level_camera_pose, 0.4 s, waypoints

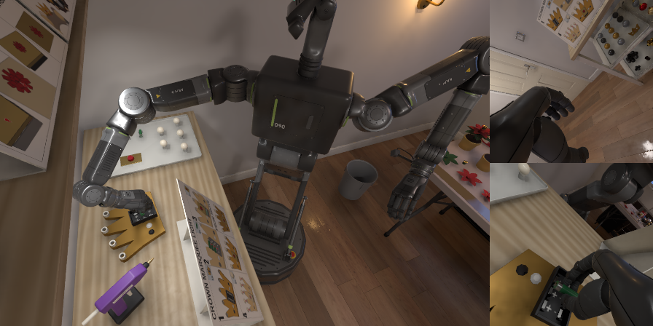R -349 830 476, 0 100 0, 87 0 49, 10, tips 15 34 124, 23 58 126, 6 59 125, -10 43 56, -22 42 51. L 580 734 441, 14 89 -42, 85 11 52, 60, tips 15 -9 124, 21 -84 125, 4 -84 125, -12 -85 122, -27 -84 111. Base. Camera 896, 4 75 66, 100 -5 0
R413708369500600500587500549010t500500500i500500500m500500500r500500500l500500500 L645684360514589458585511552060t500500500i500500500m500500500r500500500l500500500 B500500500

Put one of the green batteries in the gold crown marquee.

R413708369500600500588500548000t502510497i499494498m500497499 Lr500499500l499497498
